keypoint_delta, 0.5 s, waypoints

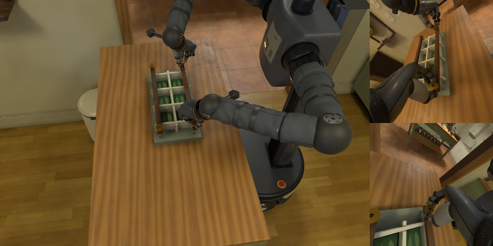R -14 839 982, 0 100 0, 42 0 91, 18, tips 16 29 124, 24 62 126, 6 62 125, -10 40 59, -21 40 53. L 33 838 653, 1 100 0, 55 0 -84, 18, tips 15 -29 124, 24 -62 125, 6 -62 124, -9 -41 58, -21 -40 53. Base. Camera 930, 0 79 61, 100 0 0

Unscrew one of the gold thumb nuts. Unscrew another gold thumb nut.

R501500500521500512479500489t498512497i499492498m500496499r500501498l500502498 L499500501501501523499501476t502487496i499506498m500503499r500500499l500498498 B500500499
